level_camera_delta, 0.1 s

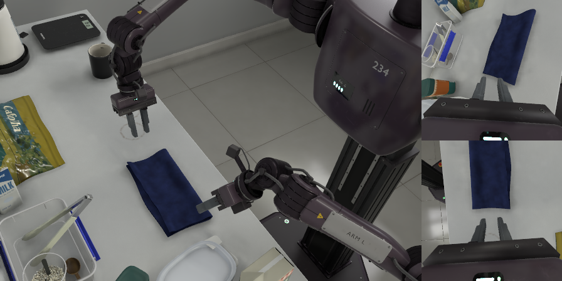R -133 886 846, 17 95 -26, -84 0 -55, 26. L 54 880 597, -66 75 8, 61 46 65, 26. Camera 979, 5 73 68, 100 -7 0

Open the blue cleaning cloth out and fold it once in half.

R501478530500500500500 L533479504500500500500
